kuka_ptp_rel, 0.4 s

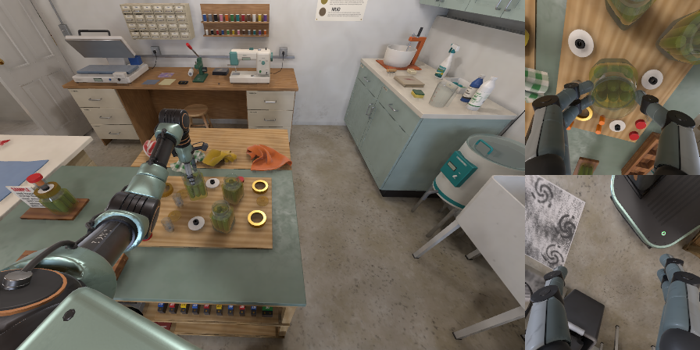R joints -41 8 86 6 -56 -50, 52 -300 639, -18 -4 -98, 61 78 -15, 126, tips 0 -75 146, 12 74 147, -12 74 147. L joints 44 32 61 24 -108 22, 576 503 1030, 0 0 -100, -79 -61 0, 56, tips 0 39 145, 12 -34 146, -12 -34 146. Torso joints 822. Base. Camera 131 32 1588, 67 26 -69, 37 -93 0

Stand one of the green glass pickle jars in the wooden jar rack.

R: PTP_REL {A1 0.06, A2 0.01, A3 -0.02, A4 0.02, A5 -0.07, A6 -0.01}
L: PTP_REL {A1 -1.84, A2 12.55, A3 0.61, A4 10.19, A5 -1.72, A6 -24.10}
L: GRIP(41.1)
